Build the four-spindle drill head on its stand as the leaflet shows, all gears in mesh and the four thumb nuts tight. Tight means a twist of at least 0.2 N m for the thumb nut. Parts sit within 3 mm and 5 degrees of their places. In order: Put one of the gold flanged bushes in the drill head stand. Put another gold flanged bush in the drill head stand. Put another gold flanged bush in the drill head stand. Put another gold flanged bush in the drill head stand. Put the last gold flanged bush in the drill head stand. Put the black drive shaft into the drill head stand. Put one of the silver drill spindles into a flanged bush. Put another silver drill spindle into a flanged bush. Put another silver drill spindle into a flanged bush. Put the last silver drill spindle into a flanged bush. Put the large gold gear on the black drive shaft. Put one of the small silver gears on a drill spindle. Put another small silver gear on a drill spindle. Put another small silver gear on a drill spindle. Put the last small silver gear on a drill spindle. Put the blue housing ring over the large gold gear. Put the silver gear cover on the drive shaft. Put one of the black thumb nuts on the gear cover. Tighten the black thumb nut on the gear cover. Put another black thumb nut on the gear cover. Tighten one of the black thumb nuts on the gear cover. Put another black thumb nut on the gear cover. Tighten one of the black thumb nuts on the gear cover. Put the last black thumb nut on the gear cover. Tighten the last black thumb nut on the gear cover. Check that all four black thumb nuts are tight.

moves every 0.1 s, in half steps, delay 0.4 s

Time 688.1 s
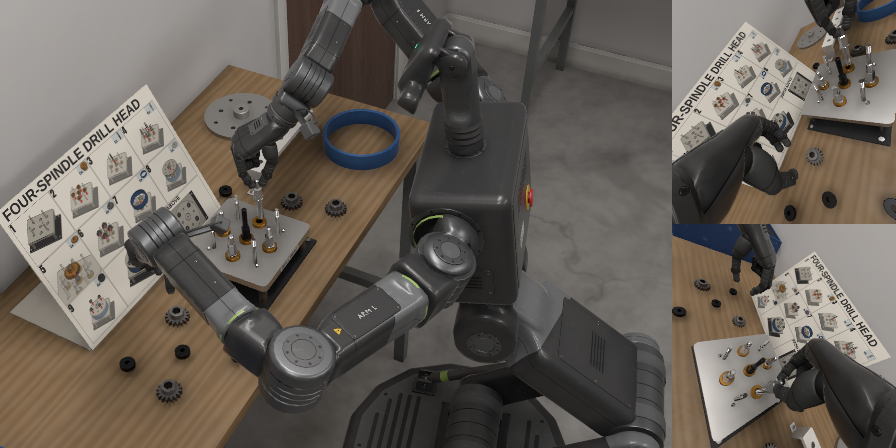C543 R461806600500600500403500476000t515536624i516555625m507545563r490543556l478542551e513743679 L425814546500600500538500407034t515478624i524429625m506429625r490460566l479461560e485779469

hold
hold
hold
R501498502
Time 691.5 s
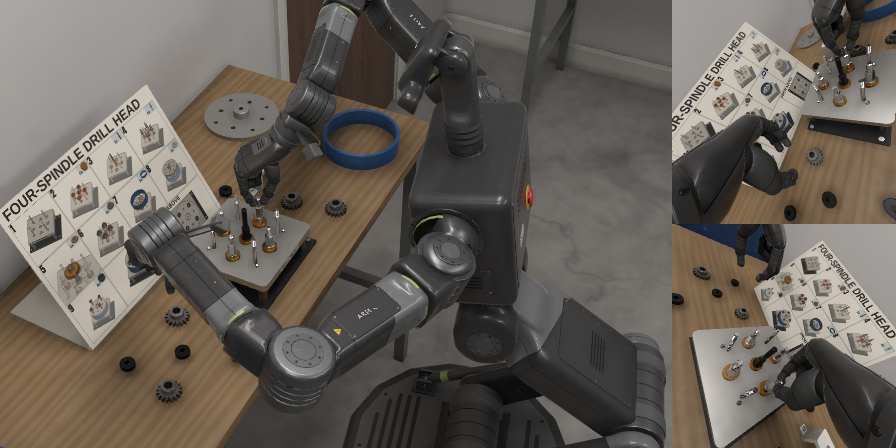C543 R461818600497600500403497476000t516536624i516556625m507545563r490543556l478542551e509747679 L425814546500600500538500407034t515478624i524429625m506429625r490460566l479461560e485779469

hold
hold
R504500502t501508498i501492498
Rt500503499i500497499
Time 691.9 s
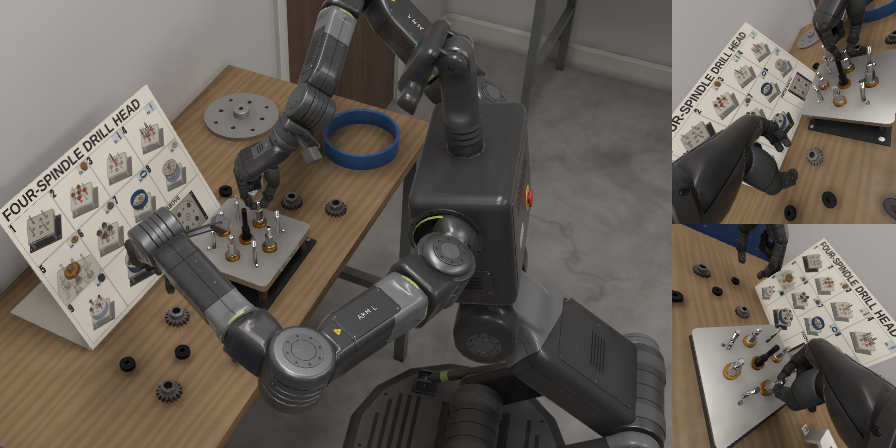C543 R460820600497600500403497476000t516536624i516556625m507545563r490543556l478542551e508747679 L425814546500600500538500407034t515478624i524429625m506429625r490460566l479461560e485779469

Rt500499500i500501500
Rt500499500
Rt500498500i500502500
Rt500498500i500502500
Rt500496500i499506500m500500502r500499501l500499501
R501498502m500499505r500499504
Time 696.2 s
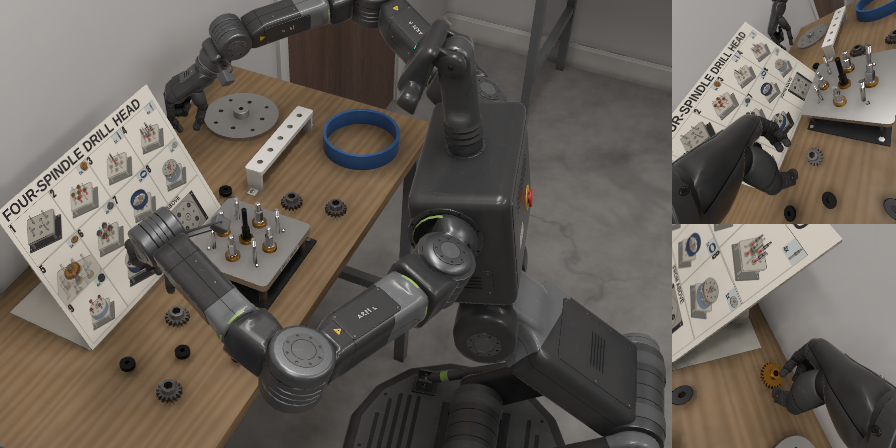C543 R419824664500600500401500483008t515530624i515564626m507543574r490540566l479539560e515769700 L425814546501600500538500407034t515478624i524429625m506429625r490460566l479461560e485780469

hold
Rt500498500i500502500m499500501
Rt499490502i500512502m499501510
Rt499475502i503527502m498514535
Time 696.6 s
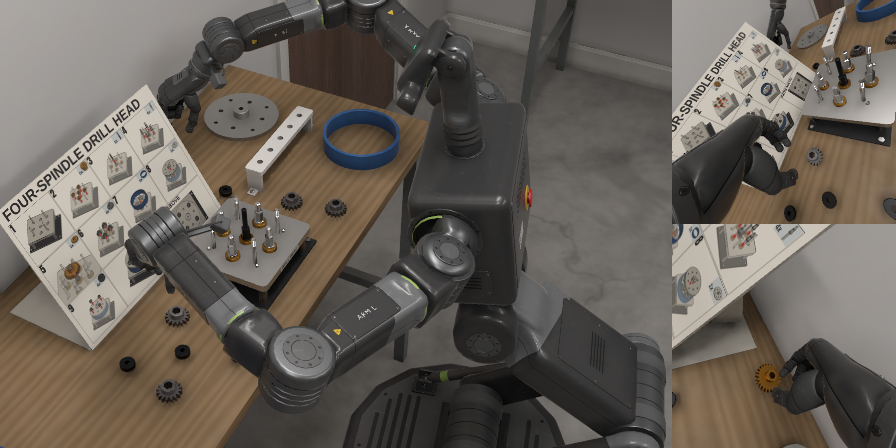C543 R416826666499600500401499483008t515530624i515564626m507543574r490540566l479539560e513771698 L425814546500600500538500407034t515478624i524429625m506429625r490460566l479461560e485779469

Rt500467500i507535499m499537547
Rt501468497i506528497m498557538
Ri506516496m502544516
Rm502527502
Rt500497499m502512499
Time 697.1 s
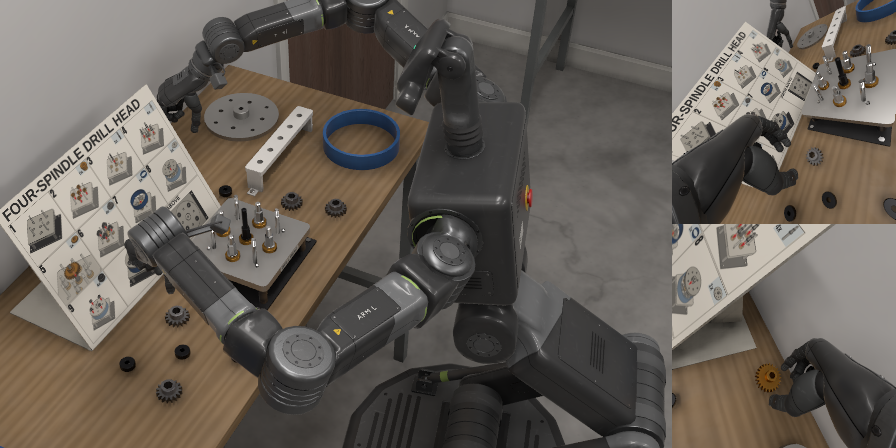C543 R416826666499600500401499483037t514514627i516584628m505548599r490540566l479539560e513771699 L425814546500600500538500407034t515478624i524429625m506429625r490460566l479461560e485779469

hold
R503500500t500501500i500502499m500501500
R501502502
R498504501t500506501i500498500m500495500
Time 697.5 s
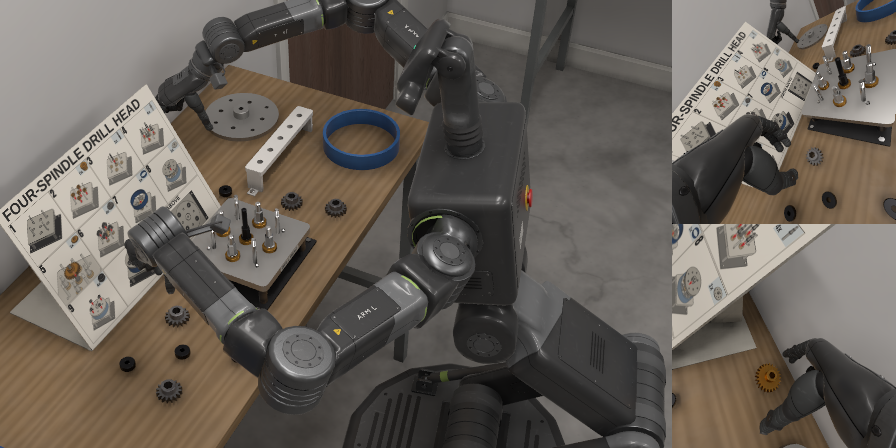C543 R416826666499600500401499483096t515488623i523602625m506602625r490540566l479539560e513771699 L425814546500600500538500407034t515478624i524429625m506429625r490460566l479461560e485779469

R497506500i500500499m500495500
R494508500t500508502i500503499m500498500r500500499
R492512499t499504500i501506498m500498500r500499500
R490514501t499508500i501500498m500493500r500499500
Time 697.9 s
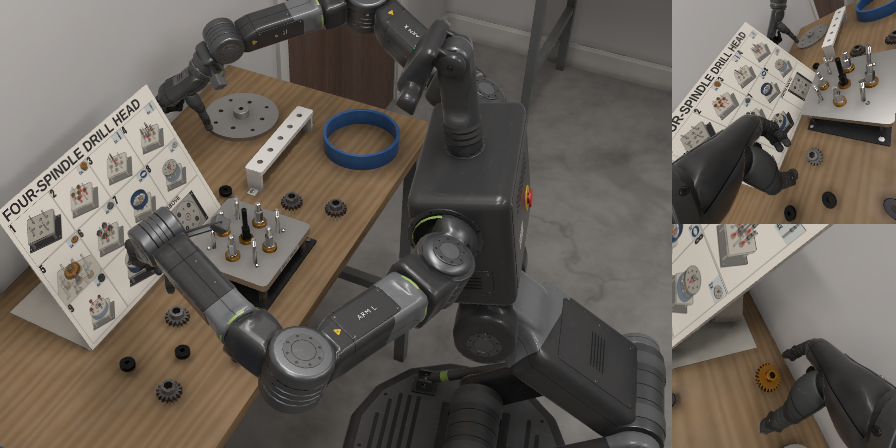C543 R415827666499600500401499483096t515489623i523600626m506605625r490540566l479539560e513771699 L425814546500600500538500407034t515478624i524429625m506429625r490460566l479461560e485779469

R490514501t500510500i501495499m500488500r500500501
R490512501499498498500t500512500i500494499m500488500r500501500
R489512499t500511500i500491499m500488500
R490514501t500511500i500490500m500488500
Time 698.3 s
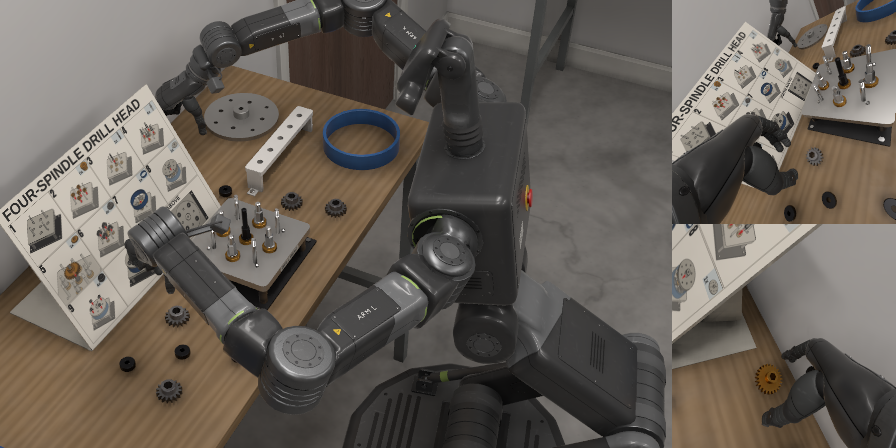C543 R414829666499600500401499483087t515497625i523598627m506600625r490540566l479539559e511772698 L425814546500600500538500407034t515478624i524429625m506429625r490460566l479461560e485779469

R490514501t500510500i500489500m500488500
R489520502i500488500m500495500
R487528503t500502500i500490500m500495500
R489532502t500502500i500495500
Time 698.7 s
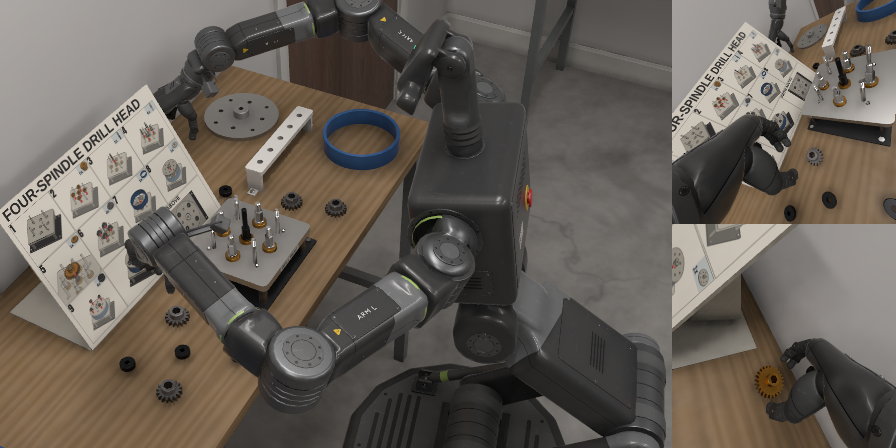C543 R411832666500600499402500482061t515511625i524589625m506585625r490540566l479539560e509775696 L425814546500600500538500407034t515478624i524429625m506429625r490460566l479461560e485779469

R494532502i500499500
R498524501t500507499i500498499m500496499r500500498l500500498
R501516502t500501500i500499500m500499500r500499500l501500500
R501508502m500501500
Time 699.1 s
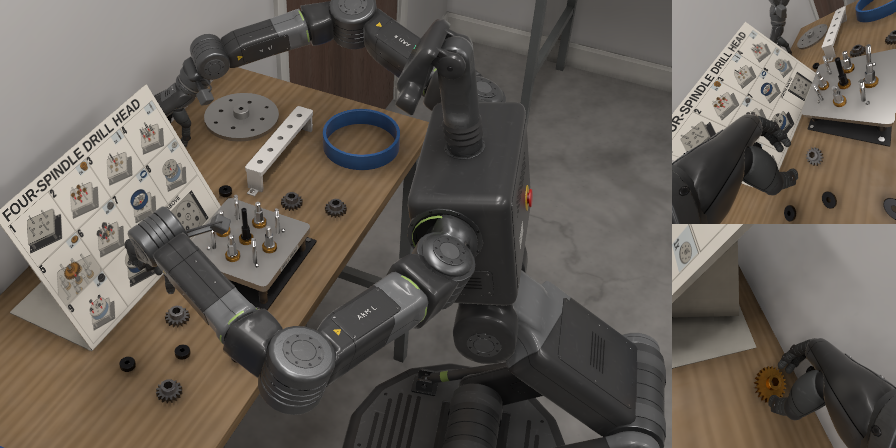C543 R408838666500600499402500482042t515518625i524575626m506576625r490541566l479539560e506778694 L425814546500600500538500407034t515478624i524429625m506429625r490460566l479461560e485779469

Rr500500501l500500501
R503500500m500501500
Rt500499500
hold
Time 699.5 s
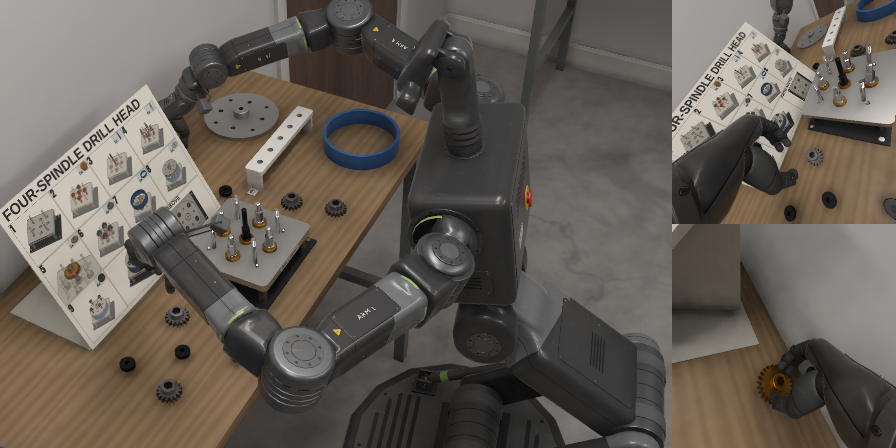C543 R407843666500600499402500482036t515522624i524574625m506572625r490540565l479539559e505781694 L425814546500600500538500407034t515478624i524429625m506429625r490460566l479461560e485779469

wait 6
R503496497
R502496496
R502496496
hold
hold
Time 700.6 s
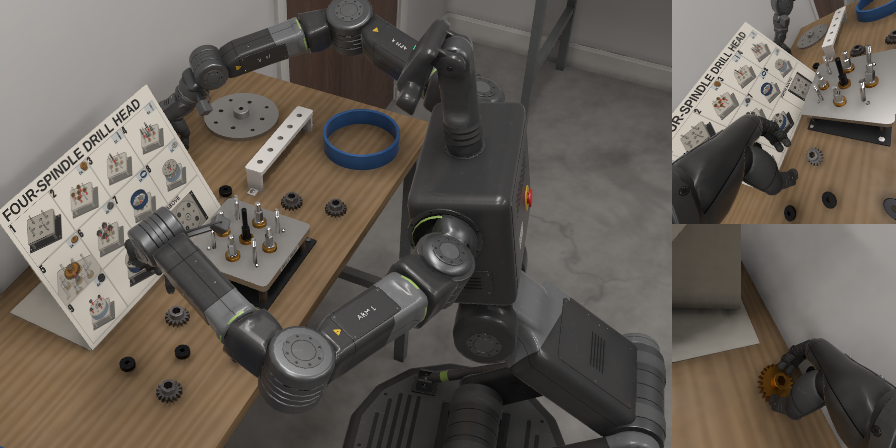C543 R407843666500600499402500483039t515520625i524574626m506574625r490540566l479539560e505781694 L425814546500600500538500407034t515478624i524429625m506429625r490460566l479461560e485779469

Rt500503500i500497500m500497500
Rt500506500i500494500m500495500
hold
Rt500505500i500494500m500495500
Rt500505500i500494500m500495500
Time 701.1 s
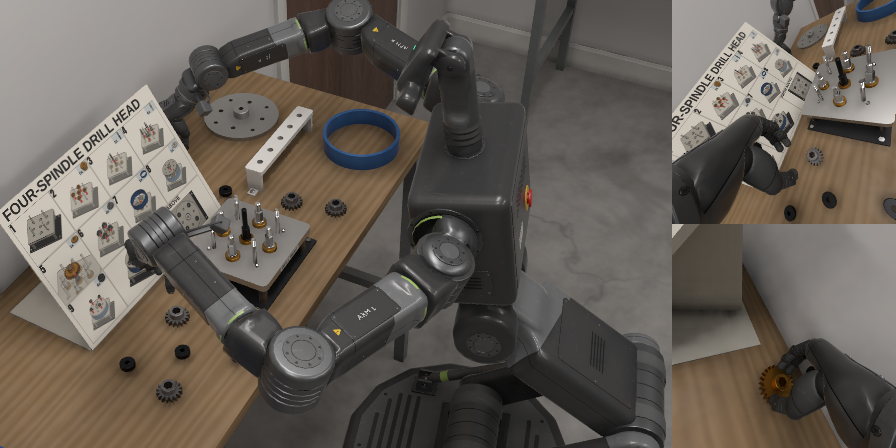C543 R407843665500600499402500483039t515520625i524574626m506574625r490540566l479539560e505781694 L425814546500600500537500407034t515478624i524429625m506429625r490460566l479461560e485779469

Ri500494500m500495500
Rt500505500i500494500m500499500
Rt500501500i500498500m500499500
R503498500t501509497i499495498m500496498r500500499l500500499
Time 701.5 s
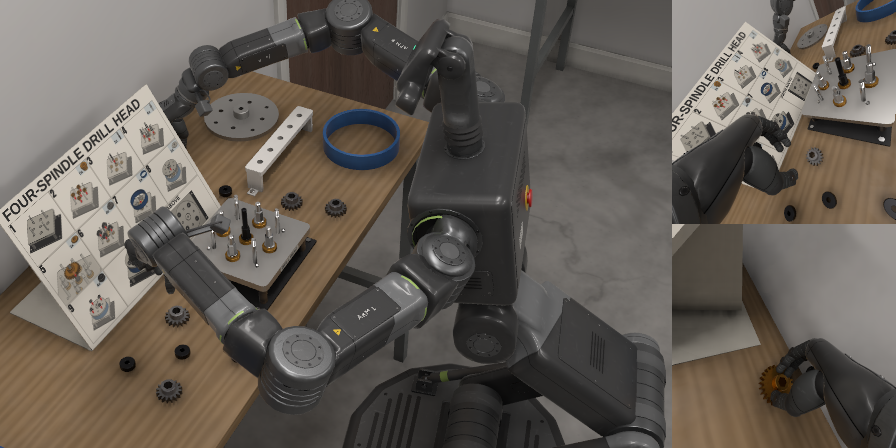C543 R407843665500600499402500483026t515526625i524567626m506568625r490540566l479539560e505781694 L425814546500600500537500407034t515478624i524429625m506429625r490460566l479461560e485779469

Rt501516495i498492497m500492497r500500497l501500497
Rm500492497
Rt501515495i499492497m500492497r500500497
Rr500500497l500500498
Rl500500498
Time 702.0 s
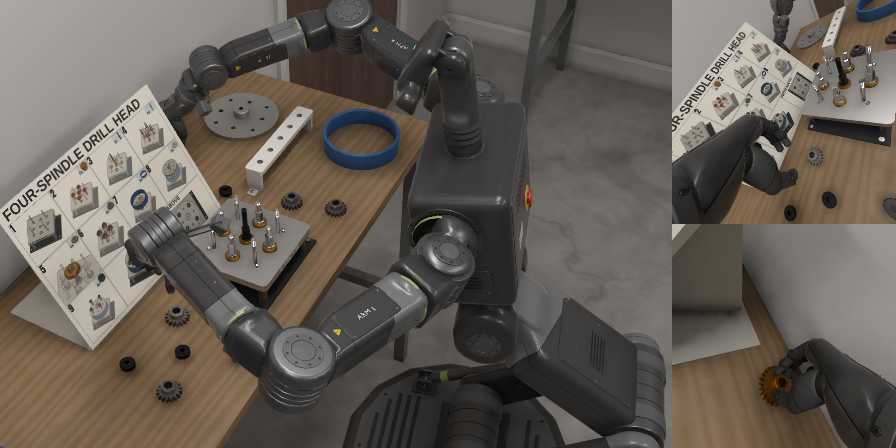C543 R407843665500600499402500483019t515530624i524562626m506566625r490540565l479539559e505781694 L425814546500600500538500407034t515478624i524429625m506429625r490460566l479461560e485779469

Rr500500497l500500498
R503494500r500500497l501501498
R504486502
R507474502i498493498r500501497l500501498
R511454501
R516436497t501516495i498492498m499491497l500501498
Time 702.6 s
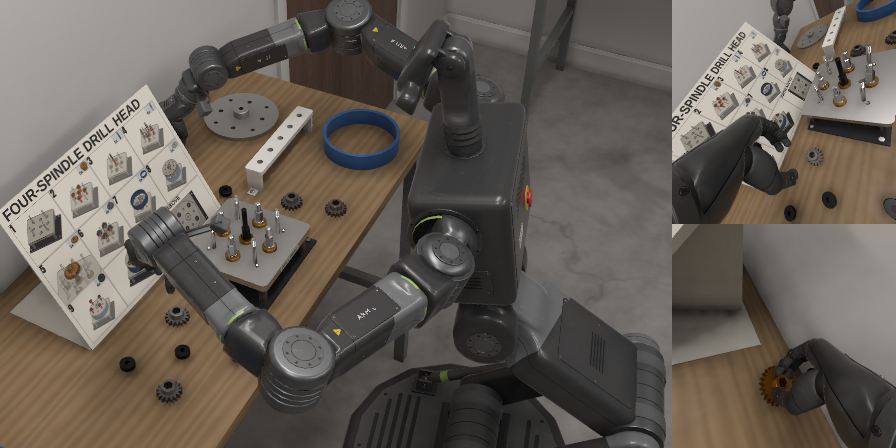C543 R407843665500600499402500483018t515530624i524561625m507565625r490540561l479539555e505781694 L425814546500600500538500407034t515478624i524429625m506429625r490460566l479461560e485779469

R528424492t502518494i499491497m499490496r500501499l500501499e519456507
R544420486502502499500t502520493i499490497m499489496
R561428482502504499500t502522493i498489497r499502499
R571440475500504500500t502521493
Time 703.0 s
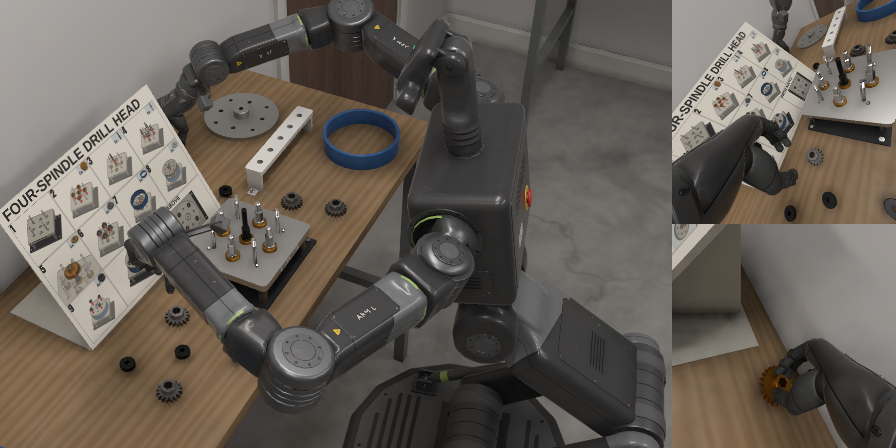C543 R408839666500600499402500483018t515530624i524562625m507565625r490541557l479541552e506779694 L425814546500600500537500407034t515478624i524429625m506429625r490460566l479461560e485779469

R576446474500506500500m500488496
R577448473
R579448472499504498500
R577448470499504498500e543468513
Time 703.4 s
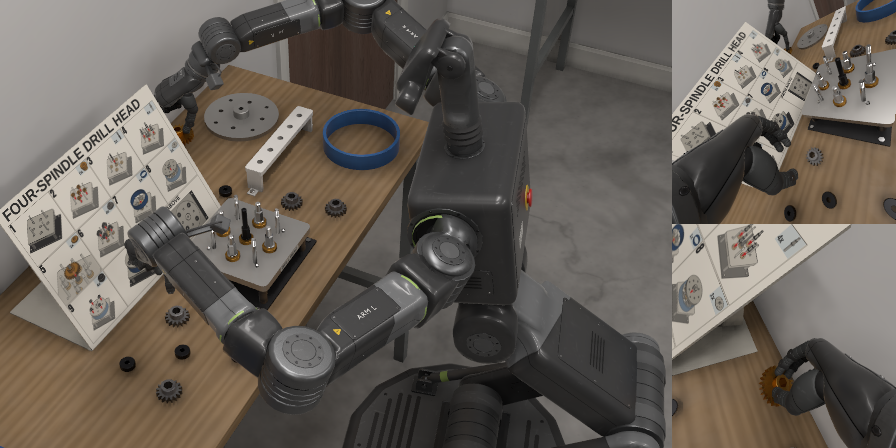C543 R416824663500600500401500484017t515531624i524561625m506565625r490542556l478541551e513769698 L425814546500600500538500407034t515478624i524429625m506429625r490460566l479461560e485779469

R572450464500506500500
R566452454500506500500
R553462439500506497500
R540470423500504497500
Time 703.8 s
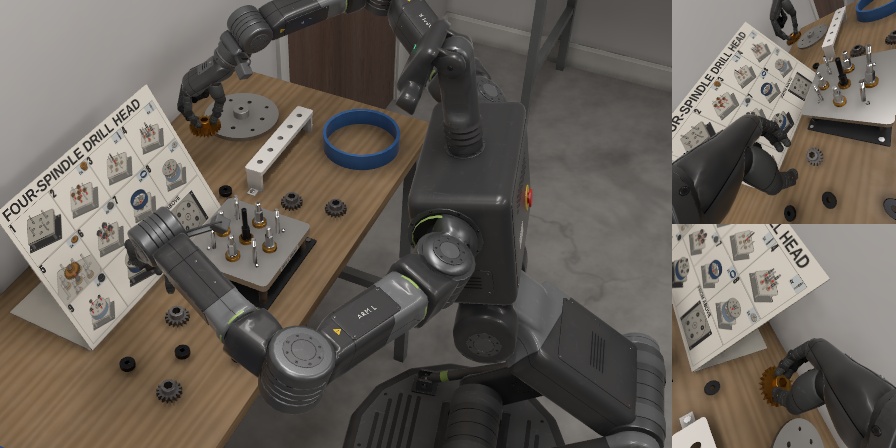C543 R432813657500600500401500487017t515531624i524561626m506565626r490543556l478542551e523762703 L425814546500600500538500407034t515478624i524429625m506429625r490460566l479461560e485779469

R526482414500504500500e474460461
R519488409500506500500e468460451
R515490408e462462443
R515492405499504498500e458464439
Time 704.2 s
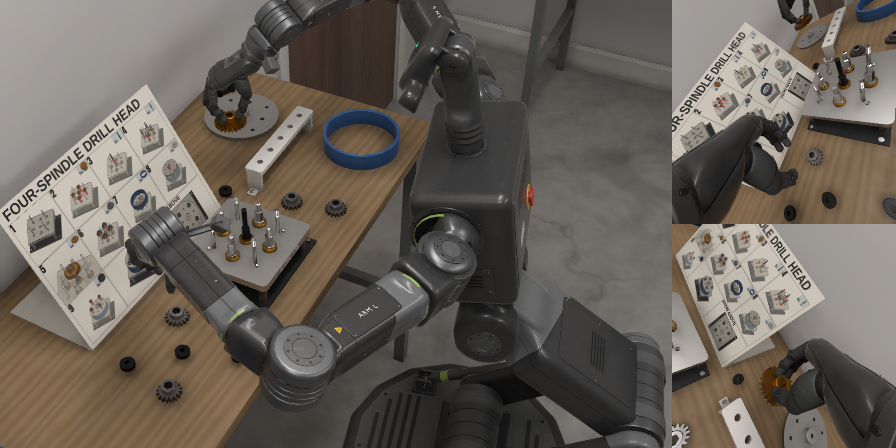C543 R445804648500600500400500492017t515531624i524561626m506565626r490543556l478542551e529756703 L425814547500600500538500407034t515478624i524429625m506429625r490460566l479461560e485779469

R515484405498506501500
R518486408500506500500
R517488409500504500500
R515488410500504500500
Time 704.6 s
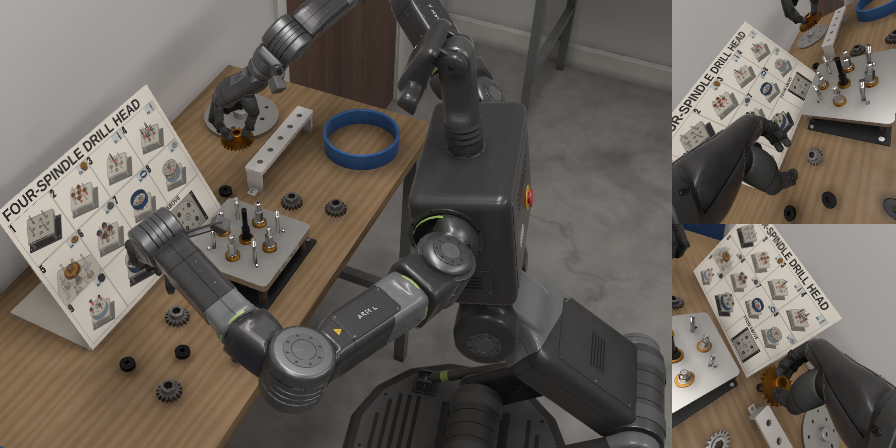C543 R450802629501600500400501495017t515531624i524561626m506565626r490543556l478542551e523748693 L425814546501600500538500407034t515478624i524429625m506429625r490460566l479461560e485780469

R515488410498506501500e473472420
R515490410498506501500e476474417
R514502427e478486429
R511516448500502500500
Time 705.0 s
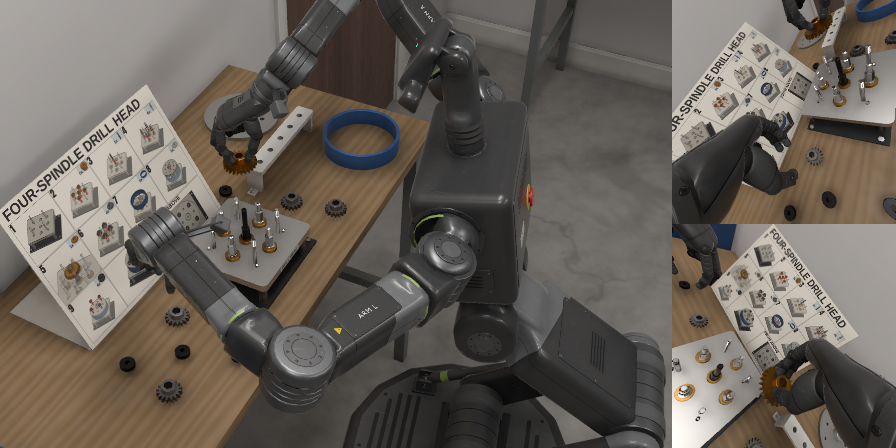C543 R452800609500600500400500499017t515531624i524561626m506565626r490543556l478542551e515740679 L425814546500600500537500407034t515478624i524429625m506429625r490460566l479461560e485779469

R506526476
R503526495
R503514503t501520493i498490496m500488494
hold
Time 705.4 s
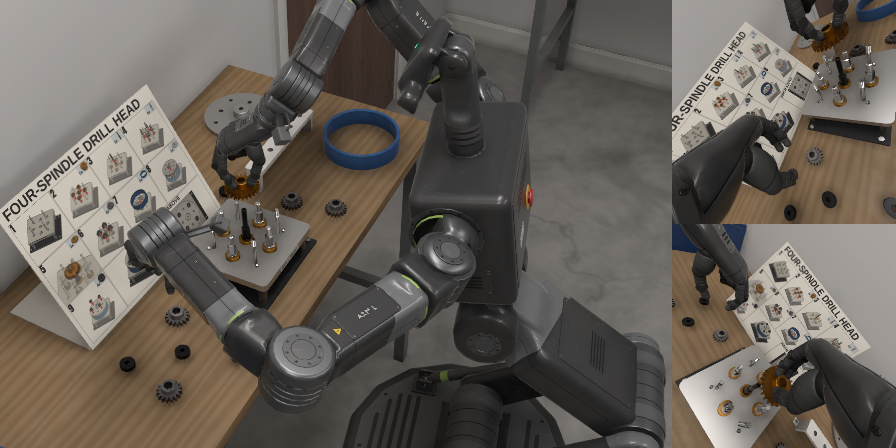C543 R455799591500600500400500502017t515531624i524561626m506565626r490543556l478542551e510736663 L425814546500600500538500407034t515478624i524429625m506429625r490460566l479461560e485779469

R503496500
hold
hold
hold
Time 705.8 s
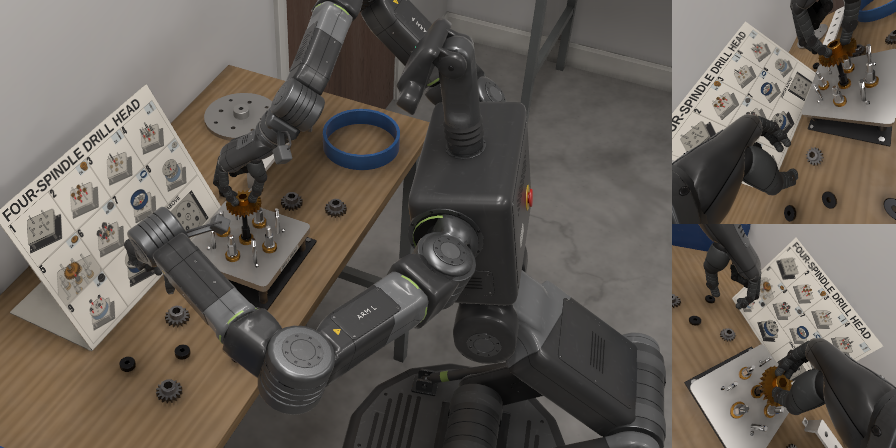C543 R455805588500600500400500503017t515531624i524561626m506565626r490543556l478542551e507737660 L425814546500600500538500407034t515478624i524429625m506429625r490460566l479461560e485779469

hold
hold
hold
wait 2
R501498502
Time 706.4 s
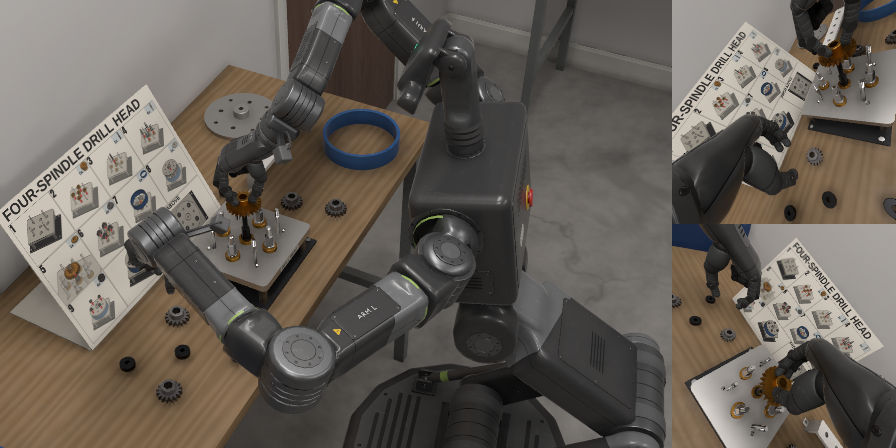C543 R455805588500600500400500503017t515531624i523561625m506565625r490543556l478542551e507737660 L425814546500600500538500407034t515478624i524429625m506429625r490460566l479461560e485779469

R501500502501498502500
R501502504503498503500
R503502503
R503504503
R504506502
R504508502
R504508502
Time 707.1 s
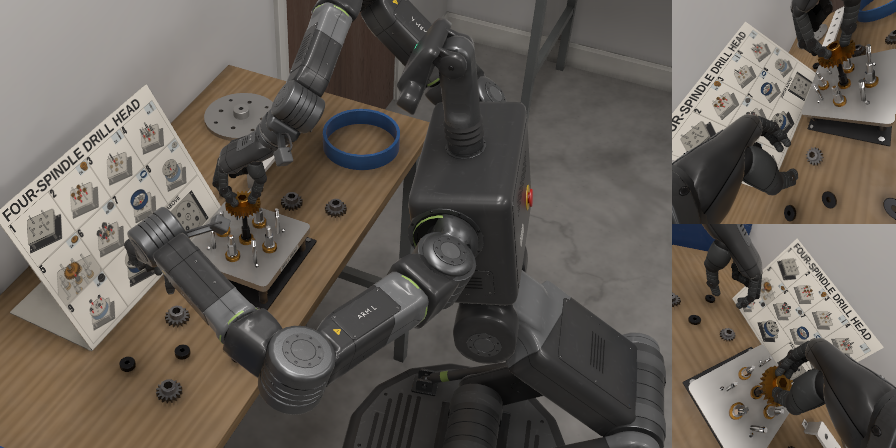C543 R455805588499600501400499502017t515531624i523561625m506565625r490543556l478542551e507737660 L425814546500600500538500407034t515478624i524429625m506429625r490460566l479461560e485779469

R503508503
R503506503
R501506502
R503506500
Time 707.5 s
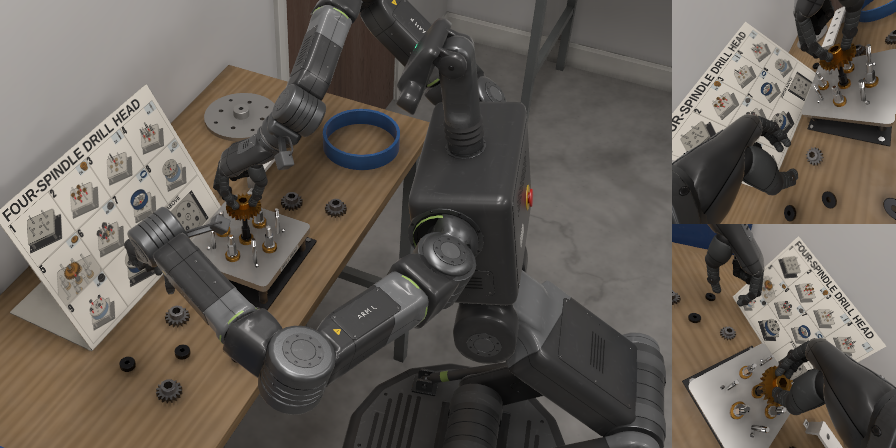C543 R455807588499600501400499502017t515531624i523561625m506565625r490543556l478542551e507737660 L425814546500600500538500407034t515478624i524429625m506429625r490460566l479461560e485779469

R504508502
R504508502
R503506500
R503508500
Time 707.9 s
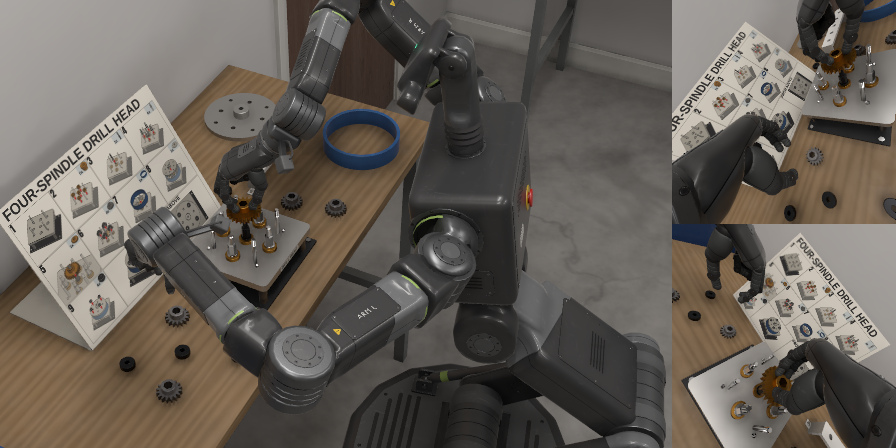C543 R455810588499600501400499502017t515531624i523561625m506565625r490543556l478542551e506738660 L425814546500600500538500407034t515478624i524429625m506429625r490460566l479461560e485779469

R503508503
R503508503
R503506503
R503508500
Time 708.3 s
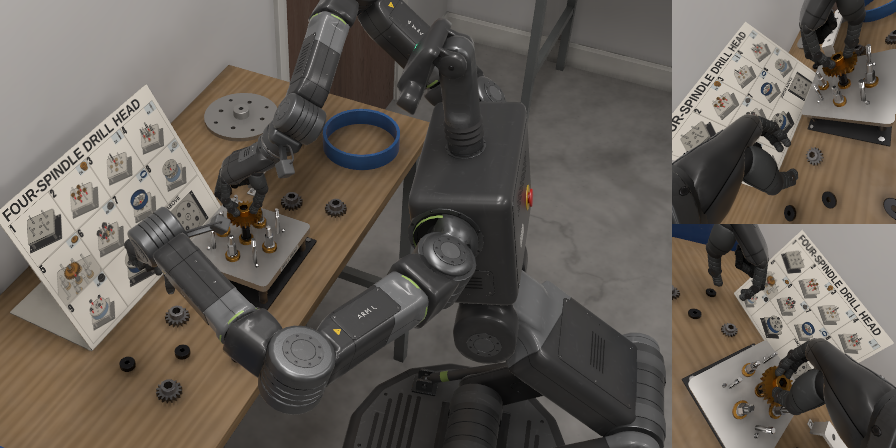C543 R455812588499600501400499502017t515531624i523561625m506565625r490543556l478542551e505739659 L425814546500600500538500407034t515478624i524429625m506429625r490460566l479461560e485779469

R501506502
R501506502
R501506502
R501508502
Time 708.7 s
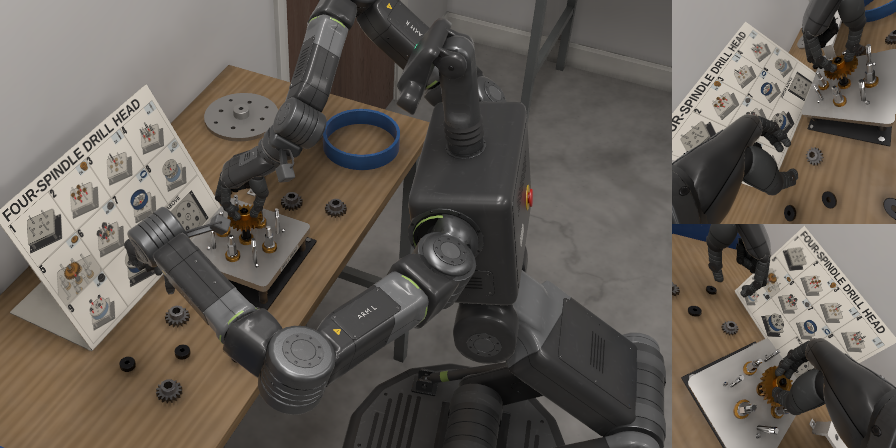C543 R455814588499600501400499502017t515531624i523561625m506565625r490543556l478542551e504740659 L425814546500600500538500407034t515478624i524429625m506429625r490460566l479461560e485779469

R503508503
R504506502t500520493i499491497e499500496
R504506502e499498496
R503506500e496502495
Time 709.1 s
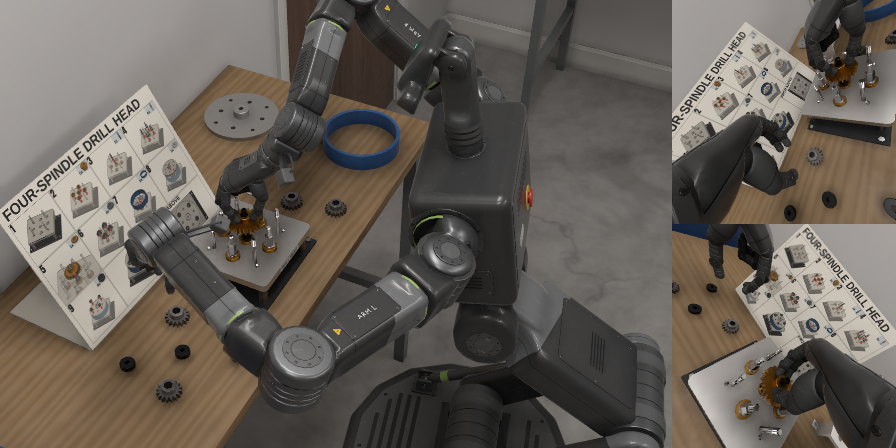C543 R455817588499600501400499502017t515531624i523561625m506565625r490543556l478542551e503741659 L425814546500600500538500407034t515478624i524429625m506429625r490460566l479461560e485779469

R501506502498496501500e496506501
R501506502498490501500e498508507
R503502503500486500500
R503500503500484500500
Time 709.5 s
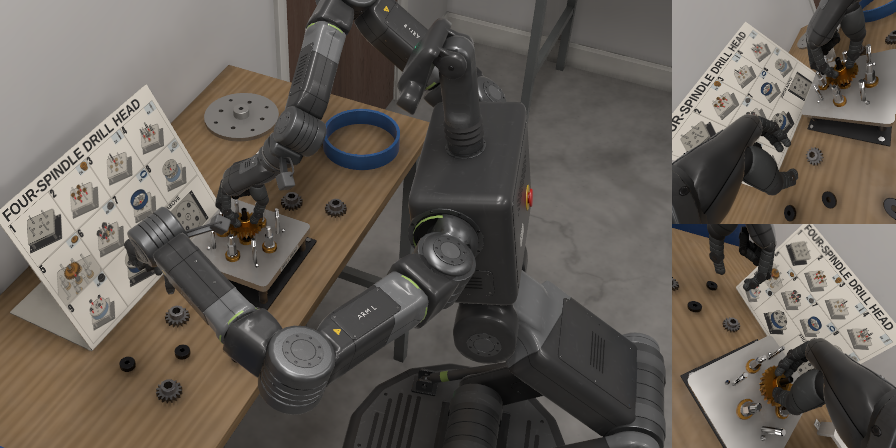C543 R455819588499600501400499502017t514531624i524560625m506565625r490543556l478542551e503741658 L425814546500600500538500407034t515478624i524429625m506429625r490460566l479461560e485779469

R504500502500484500500
R504502502500484500500
R504500502500488500500
R503498503500494500500
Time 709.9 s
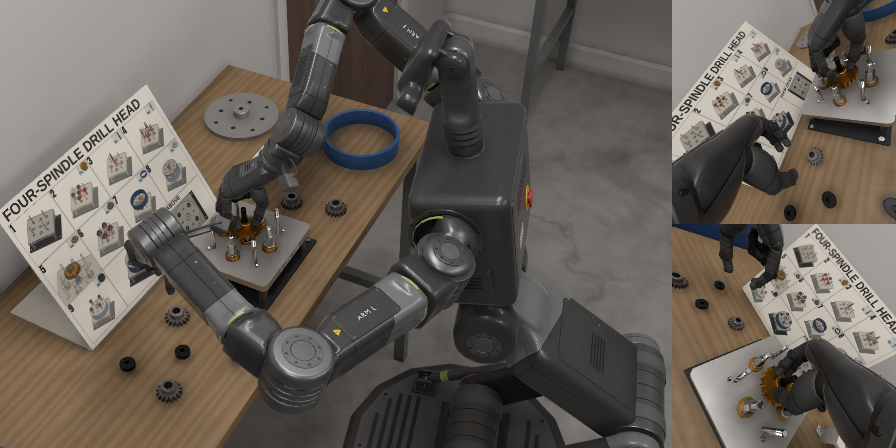C543 R455820588499600501400499495017t514531624i524560625m506565625r490543556l478542551e503742660 L425814546500600500538500407034t515478624i524429625m506429625r490460566l479461560e485779469

hold
hold
hold
hold
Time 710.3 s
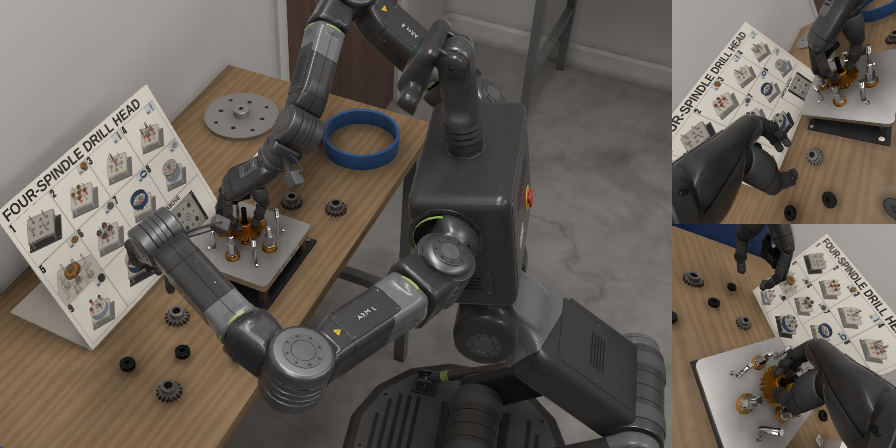C543 R455821588499600501401499485017t515531624i524560625m506565625r490543556l478542551e502744663 L425814546500600500537500407034t515478624i524429625m506429625r490460566l479461560e485779469

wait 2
Rt502520493m499487494
R504500502
R503502500
R503506500t501512497i499495498m500492497
Rt500502500i500499500m500499500
Rt500499500i500501500m500501500
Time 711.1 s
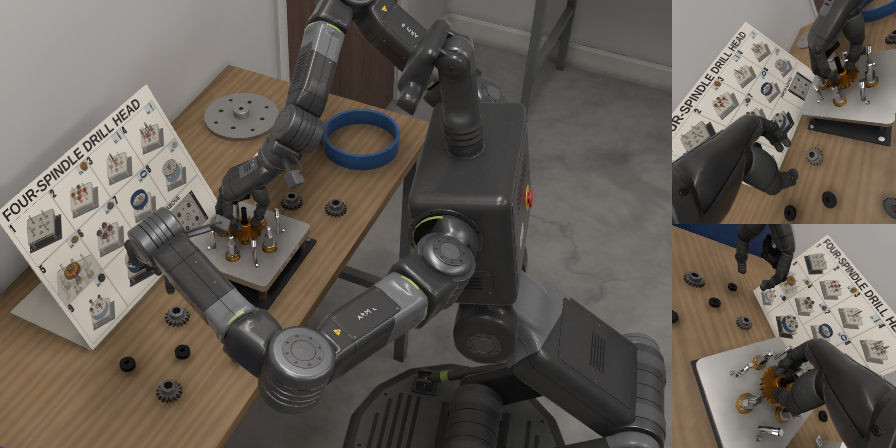C543 R455821588499600501401499485016t515531624i524560625m506565625r490543556l478542551e502744663 L425814546500600500538500407034t515478624i524429625m506429625r490460566l479461560e485779469

Rt500499500i500502500m500502500
Rt500499500i500502500m500502500
Rt499497500i500503500m500503500
Rt500495500i500507500m501504500r500499502l500499502
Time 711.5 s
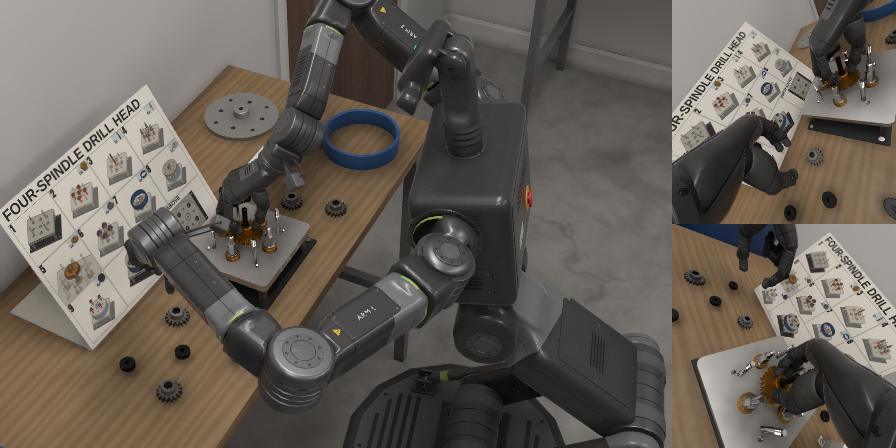C543 R456823588499600501401499485019t515529624i525561625m506566625r490543556l478542551e502744663 L425814546500600500537500407034t515478624i524429625m506429625r490460566l479461560e485779469

Rm501502500r500499504l501497503
Rr501497505l500498505
Ri499502500r500499506l500499503
Rl500500502
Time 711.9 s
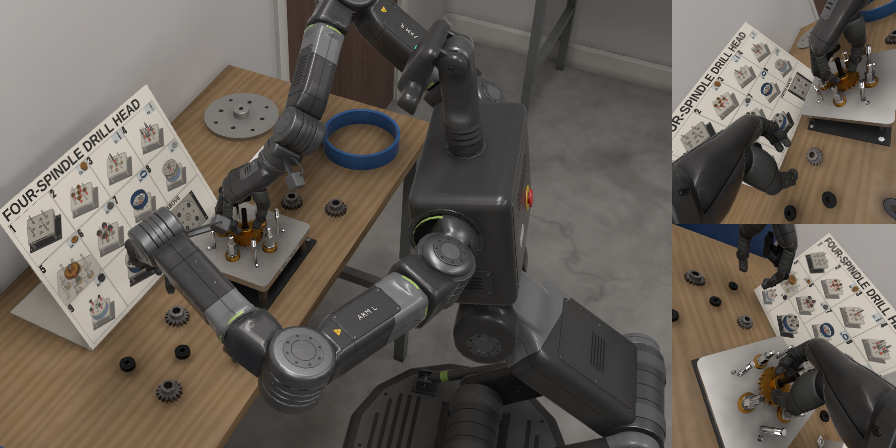C543 R456822588499600501401499485023t515528624i524564625m506569625r490543556l478542551e502744663 L425814546500600500538500407034t515478624i524429625m506429625r490460566l479461560e485779469

Rr500501503l501500502
Rr500500502
Rr500500502l500500502
Rl500500502
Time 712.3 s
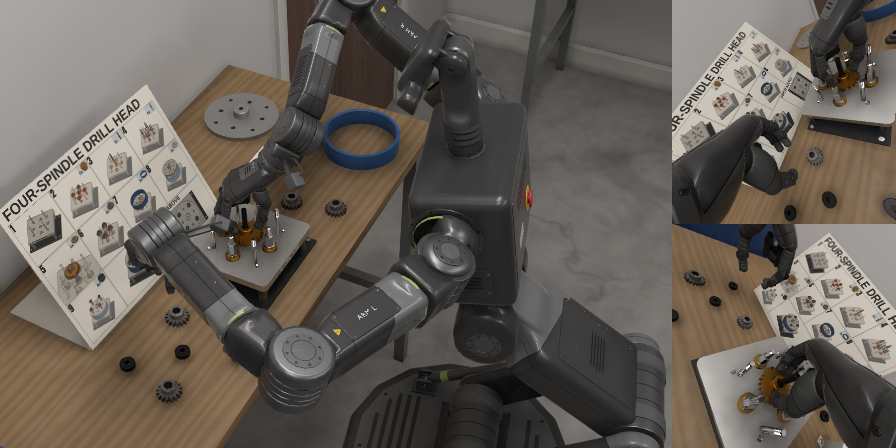C543 R456822588499600501401499485030t515524624i524570625m506570625r490540563l478539556e502744663 L425814546500600500538500407034t515478624i524429625m506429625r490460566l479461560e485779469

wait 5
R503486500 L503502503t500502500i500498500m500498500
R503472500 L502506506
R503454500500498500500 L502512509498502501500
R504442502 L502518511498504501500t500501500i500499500m500499500
R506432510499502498500 L502524514501504502500
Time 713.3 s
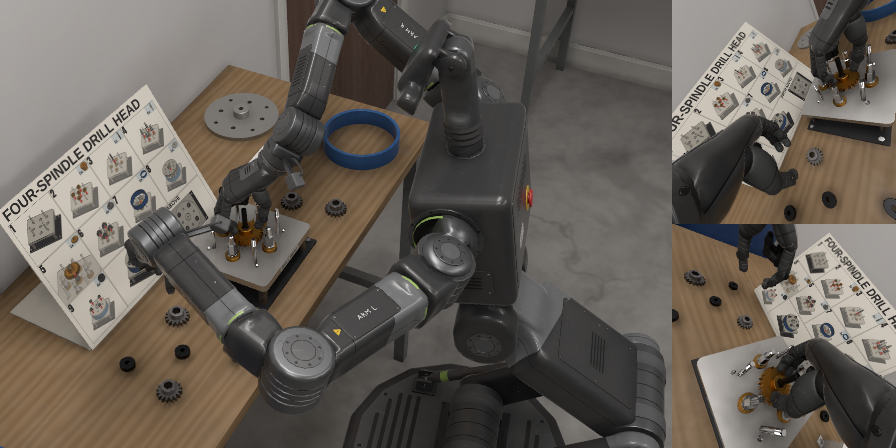C543 R456822588499600501401499485031t515524624i523570625m506570625r490541566l479539559e502744663 L425814546500600500538500407034t515478624i524429625m506429625r490460566l479461560e485779469

R509432519499508498500e532472515 L502526514501504502500
R513450531500518500500 L500528516500504500500
R517476538500526500500 L500530516500506500500t500501500m500499500
R521494543500532500500 L500532516
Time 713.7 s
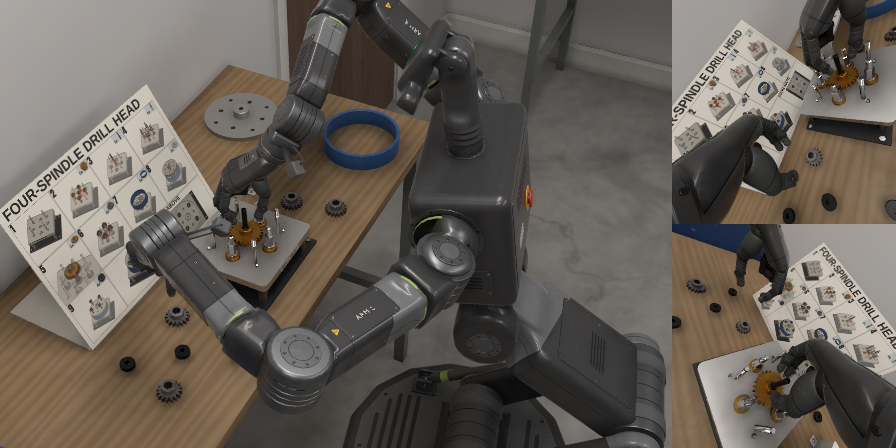C543 R456814588499600501401499484031t515524624i523570625m506570625r490541566l479539559e505741664 L425817548500600499536499407038t515480624i524427625m507427626r490460566l479461560e484780469

R522498547500532500500 L500532516498504501500
R522500550500532500500 L503532513498504501500
R523502551500532500500 L504532510500504500500
R522502550500532500500e522484507 L504532507
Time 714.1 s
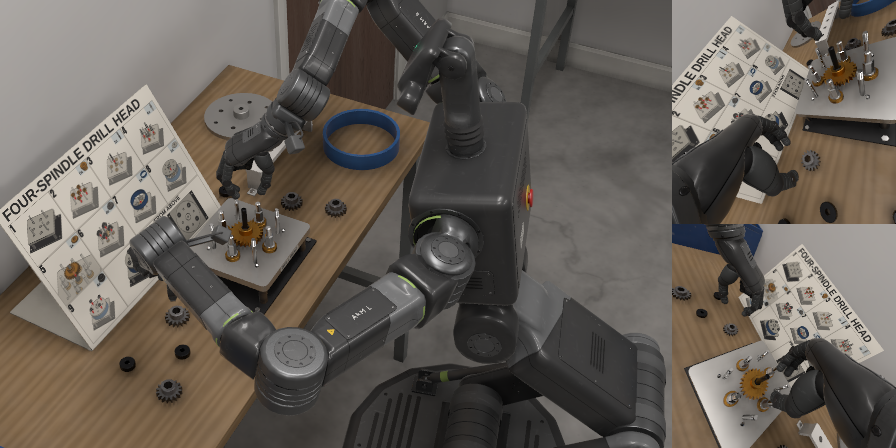C543 R458804593500600500400500495031t515524624i523570625m506570625r490541566l479539559e511736667 L424823551500600500533500406039t515480624i524426625m507426626r490460566l479461560e482782471

R522502550500532500500 L501532504
R523500549500532500500 L501532502
R523502549502534499500 L503534500
R522502547502532499500 L501528502
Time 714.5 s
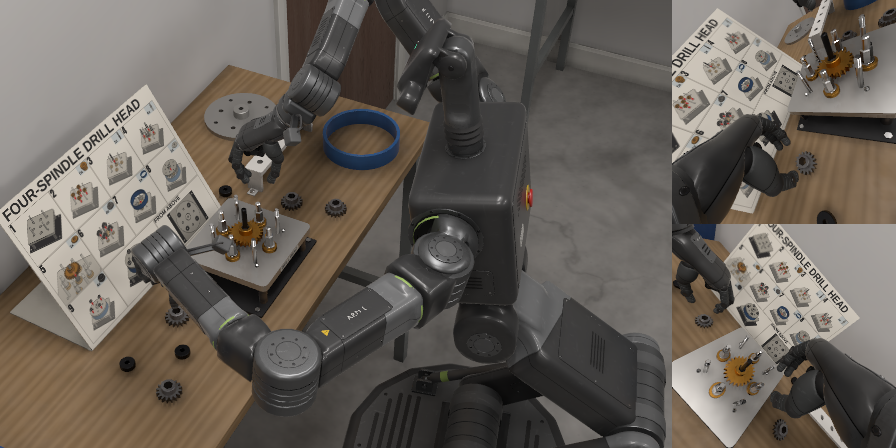C543 R462805603499600500402499519031t515524624i523570625m506570625r490541566l479539559e516734670 L424831553500600499530500405040t515480624i524426625m507426626r490460566l479461560e481784472

R522506547500532500500t500499500 L501524502
R521512545500532500500 L501516502
R520524541502532499500t500498500i500502500m500502500 L504512502
R517540538502532499500t500498500
